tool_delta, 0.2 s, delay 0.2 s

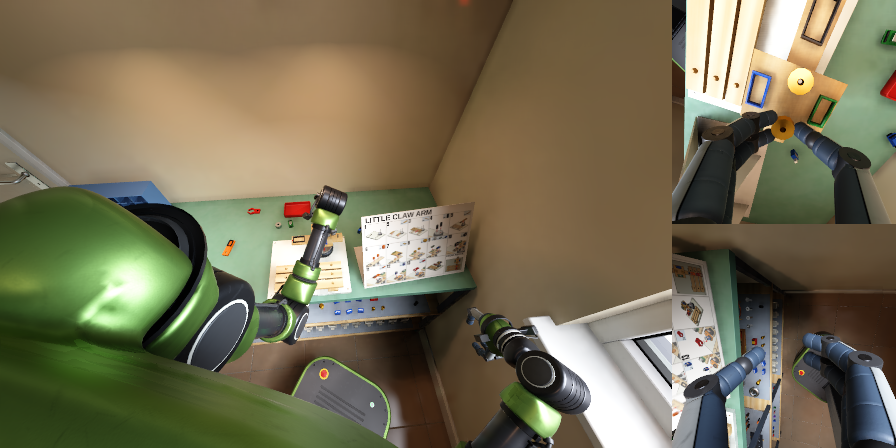R 385 673 138, 13 97 22, 21 19 -96, 41, tips 0 -30 145, 12 28 147, -12 29 147. L -33 699 514, 2 100 -1, -34 2 94, 17, tips 0 19 145, 12 -16 147, -12 -16 147. Base. Camera 1655, 0 79 61, 100 0 0

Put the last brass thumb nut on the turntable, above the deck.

R500500500500500500501t500501500i500500500m500501500 L500501509500500500485t500493498i500505498m500506498 B500500500
